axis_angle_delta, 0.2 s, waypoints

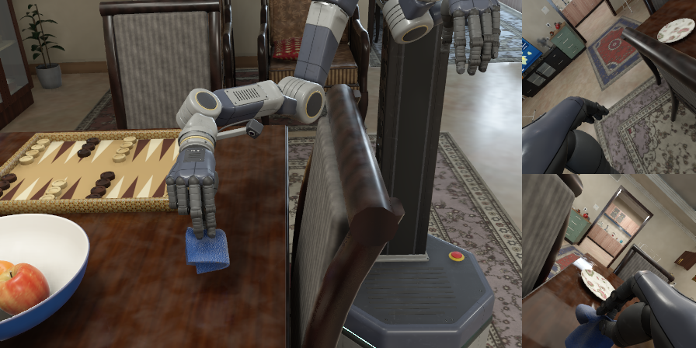R 623 -483 846, 50 3 -87, 87 5 50, 1, tips 12 35 124, 25 50 126, 6 54 126, -9 40 60, -21 39 54. L 423 -61 1057, 0 0 -100, -100 0 0, 96, tips 15 12 123, 21 -106 124, 4 -106 125, -13 -107 122, -28 -104 102. Camera 1323 -343 1316, -88 -6 -47, -4 100 -5

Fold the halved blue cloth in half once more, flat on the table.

right position: -0.3 0.0 -0.1; rotation: 0.09 -1.00 0.00 8.2; gripper: 0.0; thumb: 0.5 2.3 -0.8; index: -0.4 -1.1 -0.5; middle: -0.1 -1.1 -0.5; ring: 0.0 0.0 -0.2; little: 0.0 0.0 -0.1
left position: 0.0 0.0 0.0; rotation: -0.83 -0.55 0.02 0.1
